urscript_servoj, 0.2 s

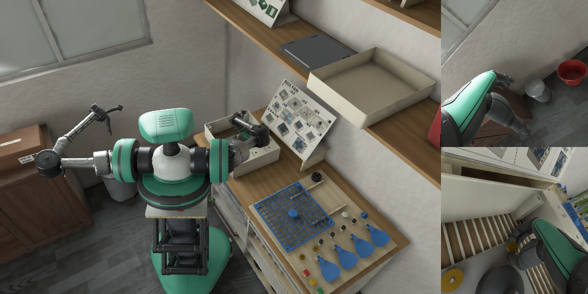R joints 79 44 -101 71 64 -95 146, 501 -387 810, 1 1 -100, -40 -92 -1, 17, tips 13 30 124, 25 62 125, 6 62 124, -9 40 59, -21 39 53. L joints 65 113 -49 136 77 -69 58, 365 405 1096, 0 0 -100, -91 -42 0, 96, tips 15 12 123, 21 -106 124, 4 -106 125, -13 -107 122, -28 -104 102. Torso joints 290. Base. Camera -839 -221 2271, 67 1 -74, 1 -100 -1
servoj([1.3709, 0.7763, -1.7572, 1.2408, 1.1212, -1.6608, 2.5431]) # right
rq_move(211) # right
set_thumb([0.013, 0.030, 0.124]) # right
set_index([0.025, 0.062, 0.125]) # right
set_middle([0.006, 0.062, 0.124]) # right
set_ring([-0.009, 0.040, 0.059]) # right
set_little([-0.021, 0.039, 0.053]) # right
servoj([1.1339, 1.9788, -0.8512, 2.3775, 1.3414, -1.2098, 1.0071]) # left
rq_move(0) # left
set_thumb([0.015, 0.012, 0.123]) # left
set_index([0.021, -0.106, 0.124]) # left
set_middle([0.004, -0.106, 0.125]) # left
set_ring([-0.013, -0.107, 0.122]) # left
set_little([-0.028, -0.104, 0.102]) # left
set_torso([0.290])
set_base([0.000, 0.000, 0.0000])

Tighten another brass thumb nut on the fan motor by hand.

servoj([1.3244, 0.6691, -1.6591, 0.9869, 1.2550, -1.7717, 2.7249]) # right
rq_move(250) # right
set_thumb([0.016, 0.045, 0.120]) # right
set_index([0.023, 0.056, 0.123]) # right
set_middle([0.006, 0.057, 0.122]) # right
set_ring([-0.009, 0.040, 0.058]) # right
set_little([-0.021, 0.040, 0.052]) # right
servoj([1.1350, 1.9811, -0.8513, 2.3798, 1.3432, -1.2093, 1.0075]) # left
set_base([0.000, 0.000, -0.0001])
